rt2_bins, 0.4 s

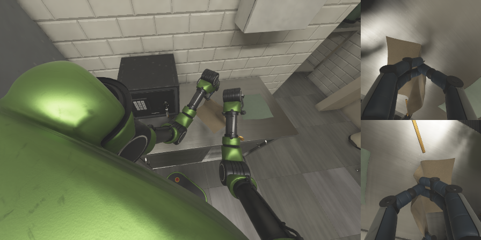R 617 62 1014, 1 0 -100, -96 29 -1, 0, tips 0 -1 140, 12 5 144, -12 4 144. L 670 235 1014, 2 6 -100, 99 -16 1, 0, tips 0 3 140, 12 -4 144, -12 -6 144. Camera 89 43 1670, 41 31 -86, 61 -80 0

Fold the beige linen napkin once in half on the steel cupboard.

0 127 128 129 128 128 128 255 128 128 128 128 128 128 128 128 128 127 128 129 128 128 128 255 128 128 128 128 128 128 128 128 128
